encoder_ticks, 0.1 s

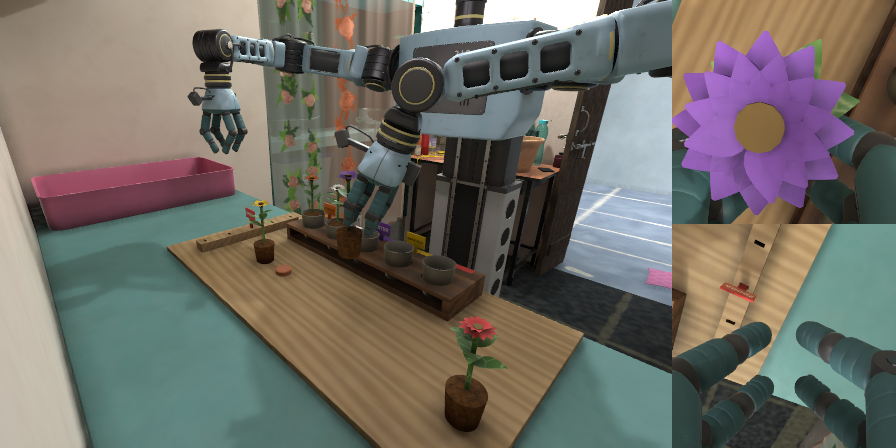R joints 111 66 -110 93 -81 89 -89, 490 -367 238, 0 0 -100, 42 -91 0, 13, tips 19 -15 131, 19 15 131, -19 14 131, -19 -14 131. L joints 95 45 -104 108 -89 59 -95, 481 91 167, 14 -31 -94, -92 -40 -1, 0, tips 19 7 131, 19 -10 132, -19 -7 131, -19 6 130. Torso joints 713. Base. Camera 869 454 368, -63 -69 -36, -74 67 0
3316,2795,793,3110,1123,3058,1035,13,19,-15,131,19,15,131,-19,14,131,-19,-14,131,3130,2563,864,3278,1039,2716,973,0,19,7,131,19,-10,132,-19,-7,131,-19,6,130,713,0,0,2048

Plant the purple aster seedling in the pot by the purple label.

3314,2795,792,3110,1122,3055,1036,14,19,-15,131,19,16,131,-19,14,131,-19,-15,131,3144,2536,867,3378,1050,2723,937,0,19,1,129,19,-1,129,-19,-2,128,-19,0,128,715,0,0,2048
